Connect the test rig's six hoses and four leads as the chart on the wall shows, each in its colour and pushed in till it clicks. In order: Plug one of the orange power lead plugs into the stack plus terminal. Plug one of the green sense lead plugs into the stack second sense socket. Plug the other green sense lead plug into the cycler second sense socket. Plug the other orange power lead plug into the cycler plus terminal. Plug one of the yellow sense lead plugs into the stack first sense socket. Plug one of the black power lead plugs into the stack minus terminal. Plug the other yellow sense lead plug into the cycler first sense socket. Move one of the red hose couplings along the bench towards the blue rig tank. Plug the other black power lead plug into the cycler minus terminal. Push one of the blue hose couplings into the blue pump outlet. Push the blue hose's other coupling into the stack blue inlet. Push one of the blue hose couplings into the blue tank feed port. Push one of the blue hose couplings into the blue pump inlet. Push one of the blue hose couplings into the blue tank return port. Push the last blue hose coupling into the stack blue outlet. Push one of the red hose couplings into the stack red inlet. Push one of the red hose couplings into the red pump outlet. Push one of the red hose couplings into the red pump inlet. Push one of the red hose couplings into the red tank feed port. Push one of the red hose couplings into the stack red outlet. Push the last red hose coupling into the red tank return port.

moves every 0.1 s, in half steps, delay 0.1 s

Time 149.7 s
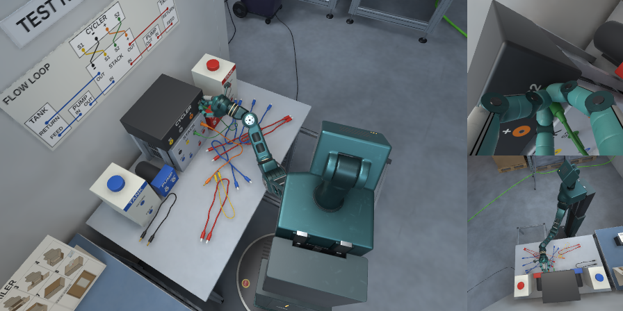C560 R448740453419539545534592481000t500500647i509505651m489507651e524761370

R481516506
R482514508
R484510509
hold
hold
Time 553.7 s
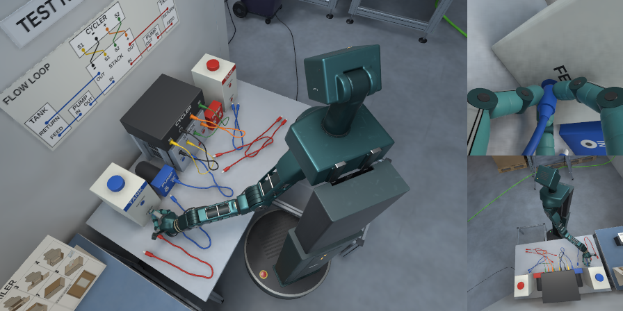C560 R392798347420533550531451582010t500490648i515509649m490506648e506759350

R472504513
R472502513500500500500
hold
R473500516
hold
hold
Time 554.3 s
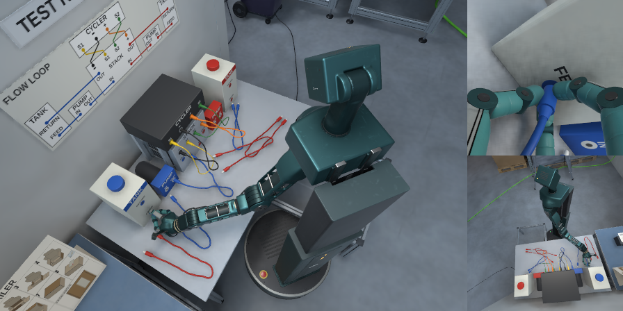C560 R392798348420532550531451581010t500490648i515509649m490506648e505758349

R486500508
R497500501500500500500t500514492i478487487m520488486
R497500501t500505497i492495496m508496496
R497500501t500499500i499500500m500500499
Ri501500500m499500500
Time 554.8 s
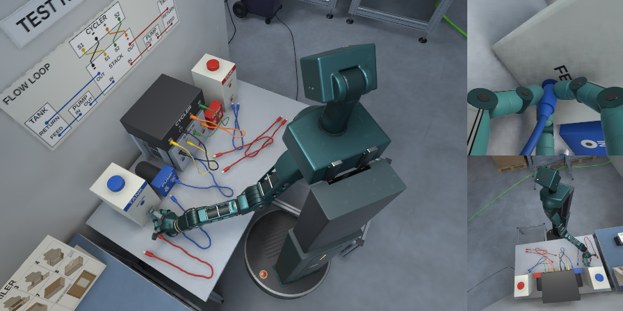C560 R392798347419532550531451581011t500489649i516509649m490506649e507759350

Rt500499500
hold
R497498501t500500499
R504492500494496493500m501499499
R511486498489492490500i500500499
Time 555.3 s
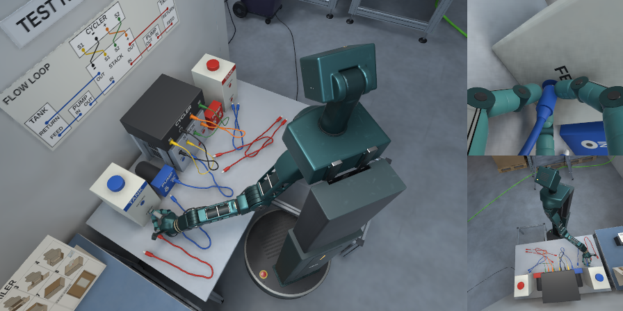C560 R392798348420532550531451581015t500487649i517510649m488507650e507759349

R510488497492492493500m502499498
R505492498497496497500t500502499i499499500
Ri498499500m504498497
Rt500504498i497498500
hold
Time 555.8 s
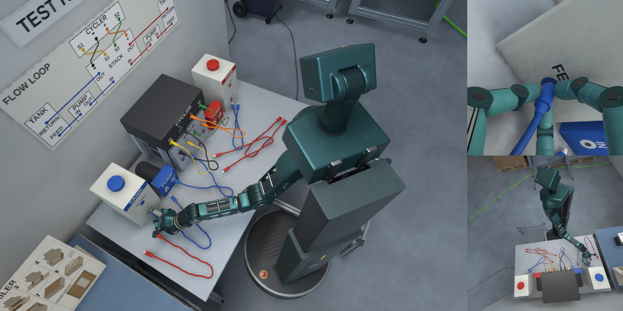C560 R393797347420539544524454585017t500485649i516509649m486508650e508760351

R504494500m505497498
R507492498499502502500t500505498
R505492498m506497497
Rt500506497
hold
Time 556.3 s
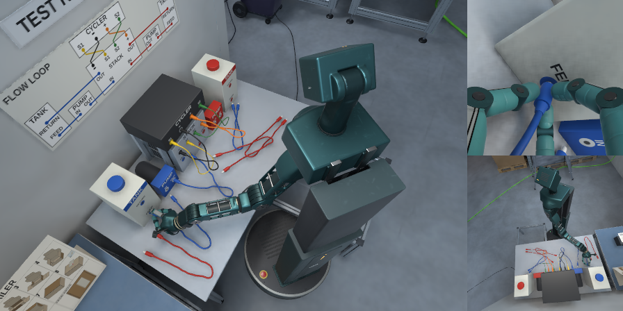C560 R394796347420539545525454585015t500485650i514508649m486508650e509760351

Rt500496502i504502504m498501502
Rt500495503i502501504m496502503
Rt500495503m496502502
Rt500497501i497498500
Ri495497500
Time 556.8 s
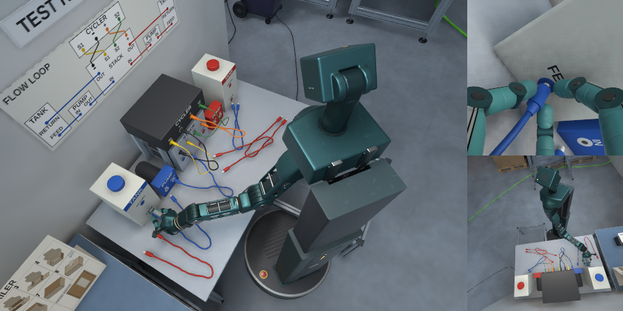C560 R394795347419539545526454585022t500480652i517510653m483510652e509760351

hold
Ri496498500
Ri495497500
R502500501
Ri495497500
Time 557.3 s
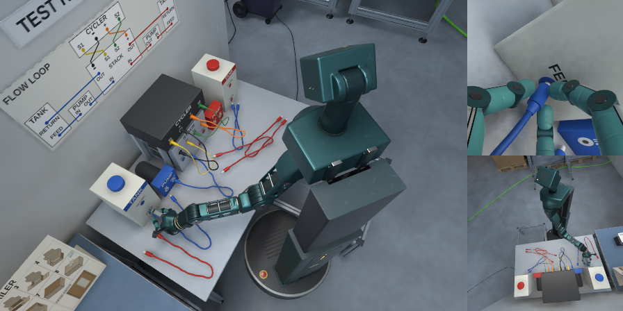C560 R394796347420539545526454585020t500479652i511506653m482510652e509760351

Ri495497500
Rt500503499i495497497m504497498
Rt500506498i493496495m507496497
Rm507496497
hold
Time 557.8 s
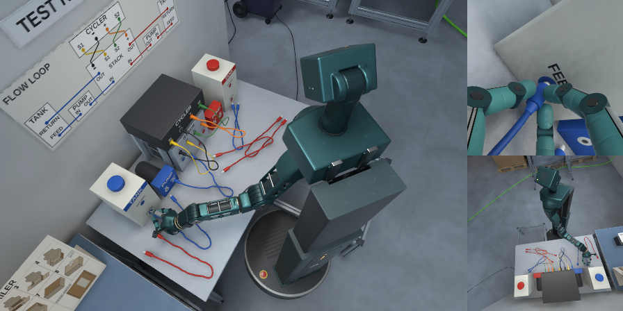C560 R394796347420539545526454585011t500481652i505503652m485509651e509760351

Rt500505499i494497497m505497498
Rt500506498i493496496m506496497
Rt500507497i492495495m508496496
Rt500507497i491495494m509495496
Rt500508496i490494493m510494495
Rt500509496i489494493m511494495
Ri488493493m512493494
R495500502502500501500t500510495i487493492m513493493
R489498507503500503500t500510495i487492491m514492492
R484500509502500505500t500511495i488493491m515492491
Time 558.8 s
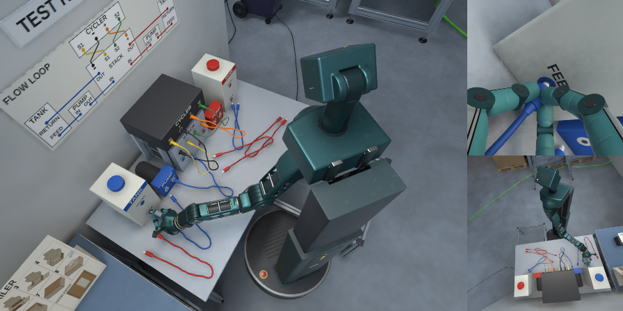C560 R394795347419538545526454585004t500485651i501501650m488507651e509760351

R481500510502500505500t500511495i487493490m515491491
R479500511502500505500i488493491m516491490
R479500511t500511495i487493491m517490490
R483502504501500503500i487492490m518490489
R489502500t500510495i488493491m515492491
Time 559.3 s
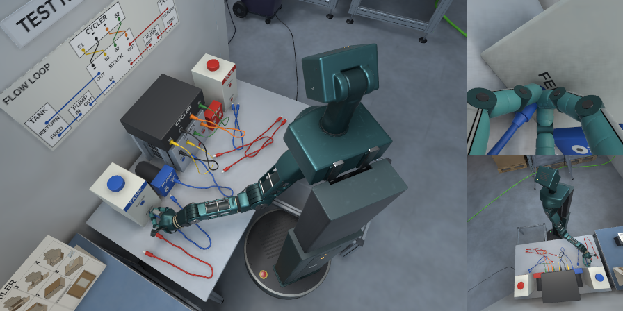C560 R391794349418534546528453584001t500488649i498499648m490506650e507759351

R494500500t500506498i493496496m510494495
R495498502t500499503i507504505m500500503
hold
R495500507t500501502m501499502
R495502509t500504501m503498501
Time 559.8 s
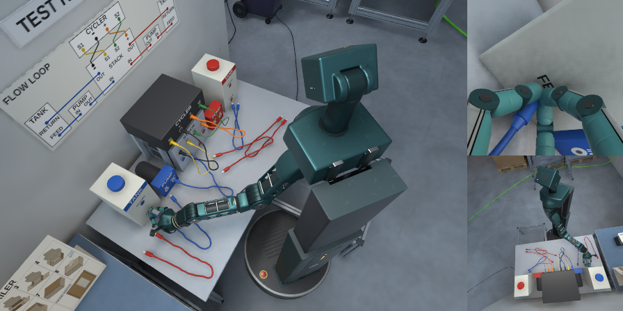C560 R391794349418533546528453584002t500487652i502501651m489506652e507759351

R494506511t500505500
R493508508t500506499m504498500
R491510507t500507499m505497500
R490510505t500507499
R488508504t500506497i496498498m506496497
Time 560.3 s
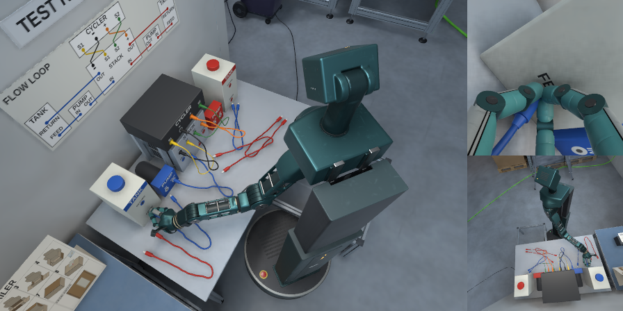C560 R391794348417533546528453584002t500489654i504502652m490506653e507759351

Rt500515492i485491491m517490489
R489506507t500523486i476486482m526485480
R489504507t500525485i475485479m529483478
hold
hold
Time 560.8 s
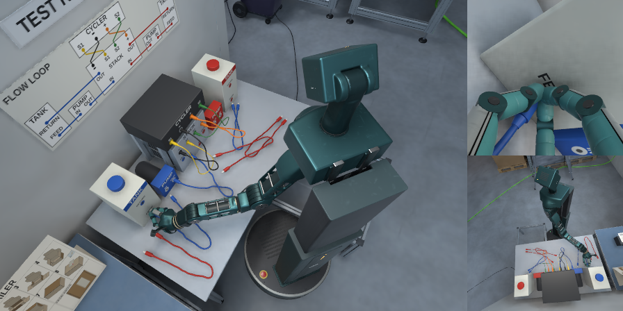C560 R391794348418533546528453584000t500491653i502501651m492505653e507759351

hold
hold
R495502502
R500498500i476486480m527485479
R501498498t500515490i485491487m518489486
Rt500498497i502501497m501499496
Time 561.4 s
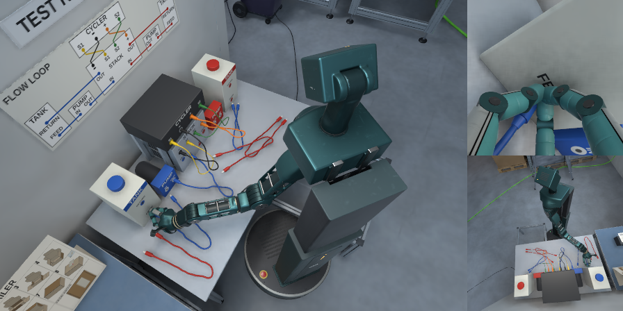C560 R391794348418533546528453584000t500492653i503502651m493504652e508760351

Rt500487500i515509501m489506500
Rt500486501i516509502m488507501
Rt500489501m489506502
Ri509505502
Ri508505503
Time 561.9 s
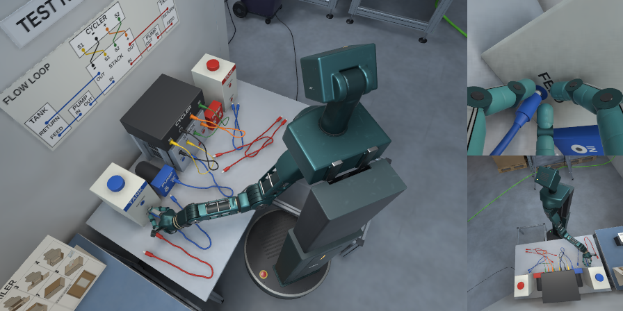C560 R392794348418533546528453584022t500478653i514508650m482510652e508760351

R499498502i508505503
R503506499498500499500i509505503
R508516495498500495500i509505503
R511520493496500492500i508504503
R511520493496500492500
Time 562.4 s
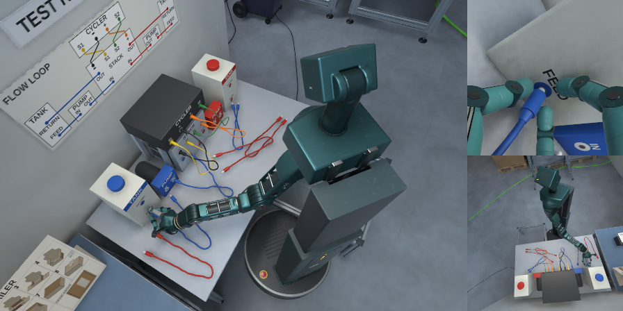C560 R393795347418535546527453584030t500477652i521512653m480511653e509760351

R508514495i498499499
Ri495497499
R502500501
Ri497498499
hold
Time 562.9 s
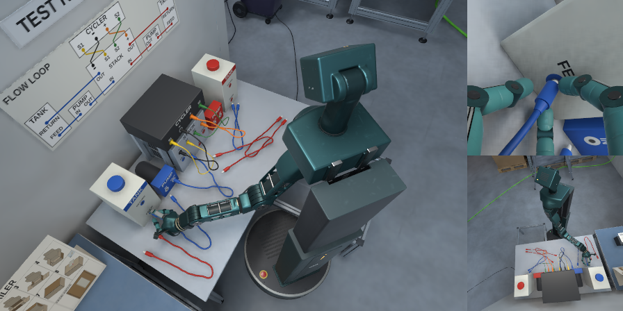C560 R394798346420538545526454585030t500477652i521512653m480511653e509760351

R499498502499500497500
R499496502499498497500
R499494502
R502498501
hold
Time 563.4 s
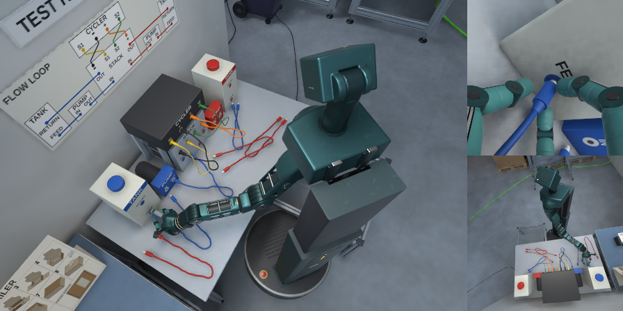C560 R394798347420540544524454585029t500477652i519511652m480511653e509760351

hold
Rt500502500i498499500m503498500
Rt500505500i496498500m505497500
hold
Rt500505500i496498500m505497499
Rt500505500i496498500m505497499
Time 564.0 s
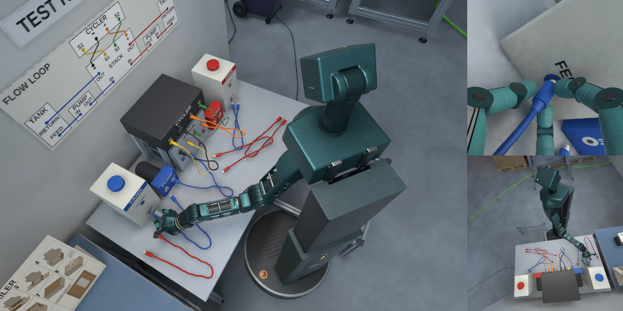C560 R395798347420540544524454585020t500481652i516509652m484509653e509760351

Rt500505500i496498500m505497500
Rt500499500i496498500m501500500
Rt500507496i491495495m509495495
Rt500516491i482489488m519489487
Rt500519490i478487485m523487484
Rt500515492i483490489m518489488
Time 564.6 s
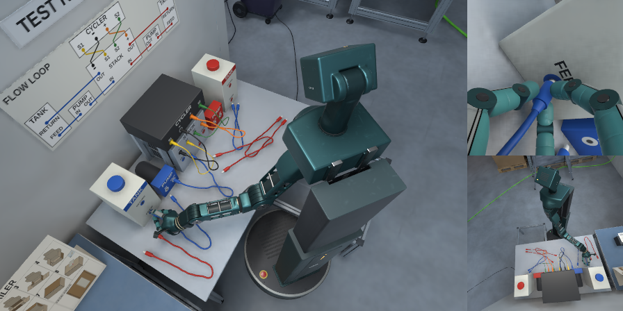C560 R394798347420539544525454585013t500484652i513507652m488507652e509760351

Rt500514493
hold
Rt500516492i481489487m520488487
Rt500518490i478487485m522487484
R500502500t500523486i473484479m528484478
R494500504t500526484i470482475m531482474
R488500508i469482474m531482474
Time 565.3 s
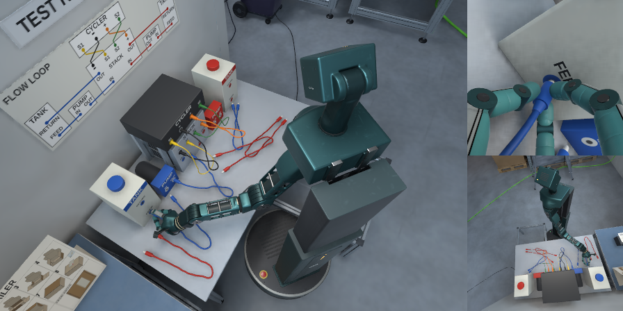C560 R394797347419539544525454585012t500485651i512507652m488507651e509760351

R481500510
R476500512
R473500516
R470500517
R469500514
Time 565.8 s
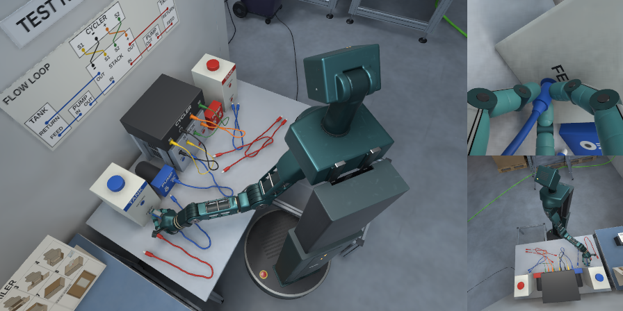C560 R393797347420540544524454585011t500486651i512507651m489507650e507759351

R468500512
R475496510
R475494510
R478494513
R479494516
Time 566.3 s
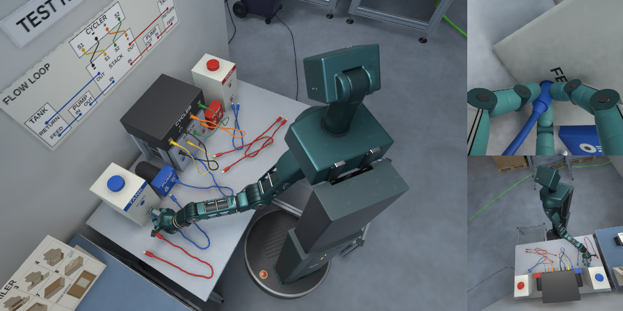C560 R392797348420540544524454585011t500486651i512507651m488507651e506759351

R480498518
R480500518
R479504518499502502500
R477506515
R476506512
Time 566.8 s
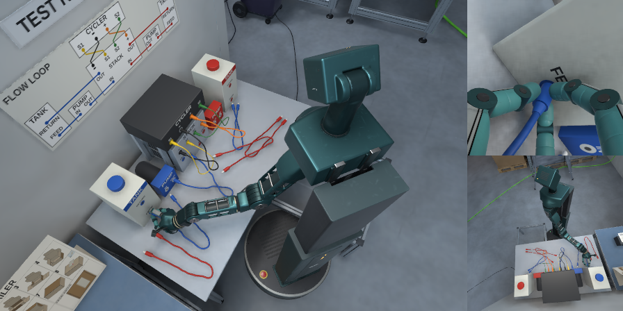C560 R392797348419539544524454585011t500486651i512507651m488507651e506759351

R475504510
R476502512
R476500512
R477500515
hold
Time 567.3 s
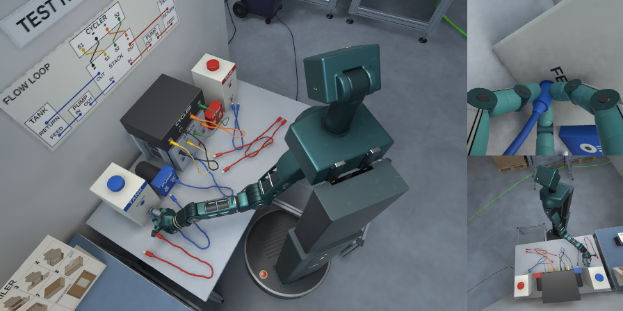C560 R392797348419539544524454585011t500486651i512507651m488507651e506759351

hold
R486500510
R494500504
R502500501
R507498498
R507498498
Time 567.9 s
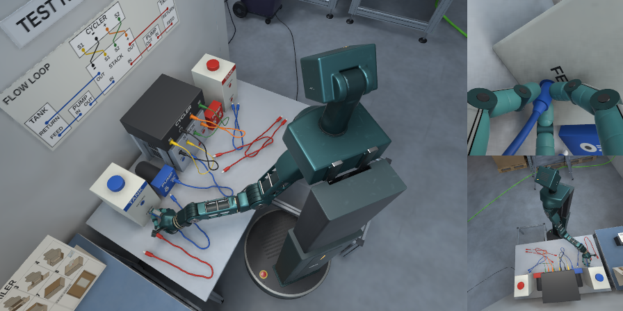C560 R392797348419539544525454585011t500486651i512507651m489507651e508760351

R507500498
hold
hold
R502500501t500530480i465480469m535480469
R501500503t500524486i472484478m529484478
Rt500508496i489494494m511494494
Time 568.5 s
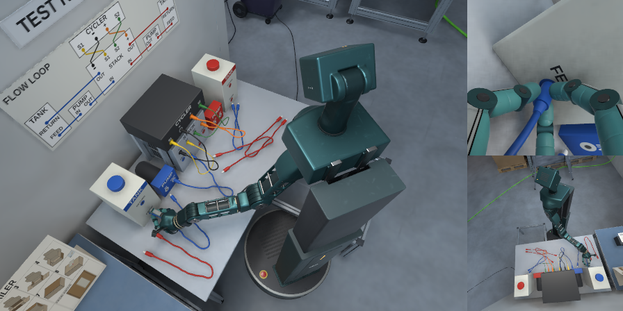C560 R393797348419539544525454585011t500486651i512507651m489507651e508760351

Rt500499500i501500500m499500500
Rt500499500i501501500
R500498500t500499500i501501500m499501500
Rt500498500i502501500m499501500
Rt500497499i503502499m497501499
Rt500497499
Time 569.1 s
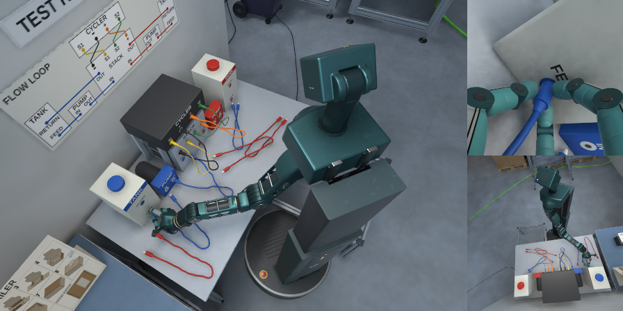C560 R393797348420539545525454585018t500482652i515509651m486508652e508760351

Rt500498500i502501500m497502500
Ri502501501m497502501
R503498499t500499501i502501501
R516488491t500499501i502501501m498501501
R532476482t500499501
R543464476
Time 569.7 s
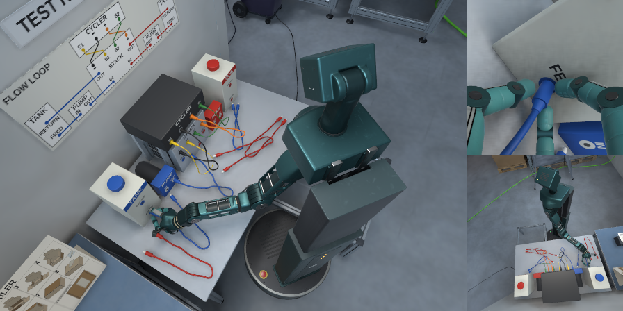C560 R394796347420540544525454585025t500479652i518510652m482510652e509760351

R548462473t500499500
R545466476
R534474483
R518486492
R506496496
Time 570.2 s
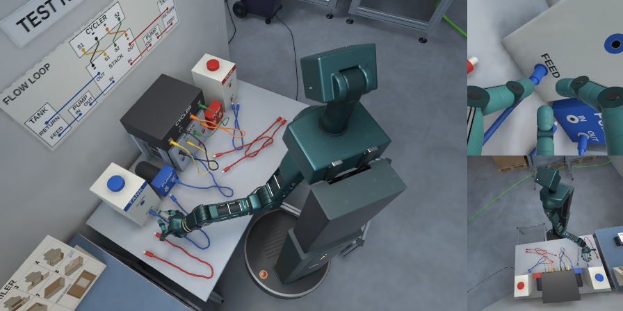C560 R405788341420540544525454585027t500478652i519511652m481511652e518764351

hold
hold
R511498517497506497500t500502500i499500500m501500500
R525498537495514492500t500504499i496498499m504498499
R540496558490522486500t500501500i499500500m501500500
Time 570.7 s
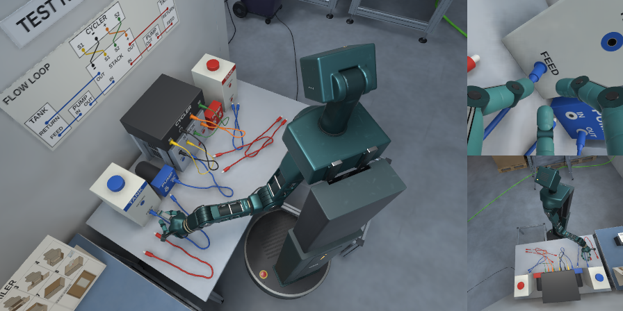C560 R407787342421540545526454585027t500478652i519511652m482511652e519764351

R549496569489528483500t500504498i495497498m505497498
R551496575487530482500t500499501i501501501m499501501
R549496569487528484500t500499501
R539496555490524488500
R528498540493518491500
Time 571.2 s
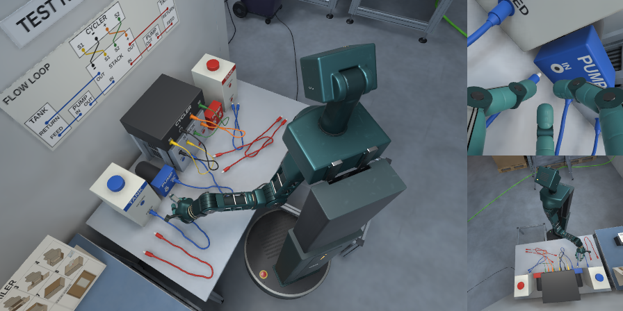C560 R419786359439556556539459583022t500480652i517510652m484510652e523766355

R514500520
R504500506
hold
hold
R483514504
R466528511
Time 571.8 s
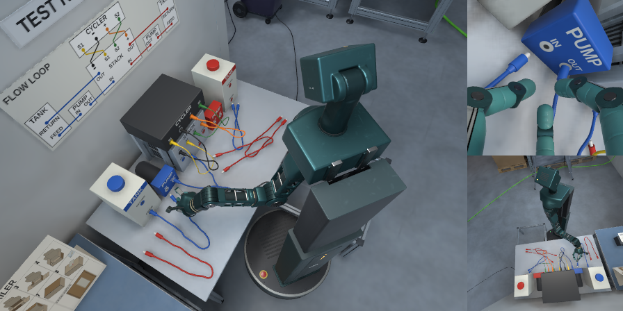C560 R423786365446560559543460581024t500480653i518510652m483510652e523766356

R452538514498502499500
R450542513
R458544510
R471544509
R486540503
